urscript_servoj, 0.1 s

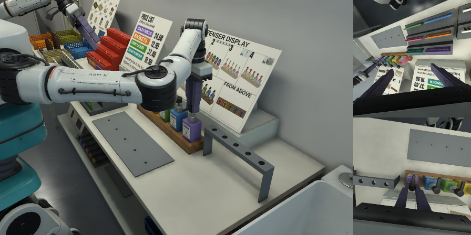R joints 86 58 -74 83 -93 101 -138, 505 -390 982, 0 1 -100, 30 95 1, 23. L joints 92 55 -74 92 -67 74 -164, 540 174 1090, 21 -60 -77, 41 77 -48, 128. Torso joints 366. Base. Camera -177 -895 1445, 66 55 -51, 64 -77 0
servoj([1.4935, 1.0177, -1.2979, 1.4549, -1.6307, 1.7694, -2.4064]) # right
rq_move(209) # right
servoj([1.5995, 0.9582, -1.2955, 1.5970, -1.1743, 1.2897, -2.8578]) # left
rq_move(0) # left
set_torso([0.366])
set_base([0.000, 0.000, 0.0000])

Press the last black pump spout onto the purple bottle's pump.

servoj([1.4931, 1.0187, -1.2969, 1.4549, -1.6291, 1.7678, -2.4071]) # right
rq_move(255) # right
